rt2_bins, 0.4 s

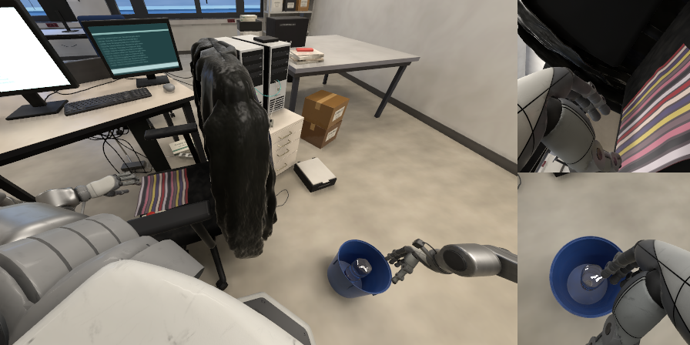R 540 -272 478, -44 27 -86, 88 -7 -47, 91, tips 10 -3 134, 25 105 136, 7 105 136, -11 105 132. L 240 813 556, 60 18 -78, -76 44 -49, 53, tips 13 -16 134, 25 -85 136, 7 -86 135, -11 -86 131. Camera 121 44 1177, 59 37 -72, 53 -85 0

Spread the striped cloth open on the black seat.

0 128 128 128 128 128 128 30 128 128 128 128 128 128 128 128 128 128 128 128 134 129 100 128 128 130 106 127 131 128 128 124 128 128 125 128 128 125 128
